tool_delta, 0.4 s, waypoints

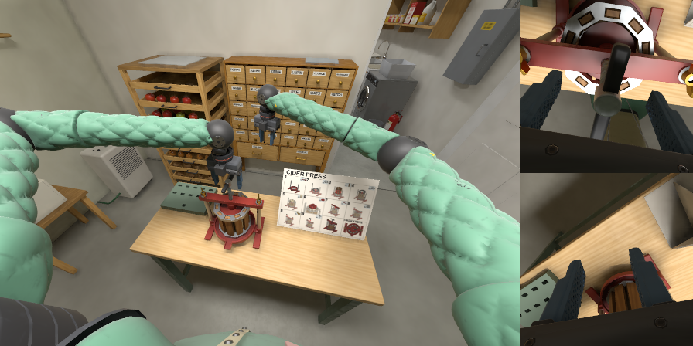R 33 449 725, 0 100 0, 85 0 -53, 45. L -120 472 462, 0 100 0, 97 0 -26, 84. Camera 802, 0 67 74, 100 0 0

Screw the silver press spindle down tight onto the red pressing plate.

R500499501 L471464498500500496500
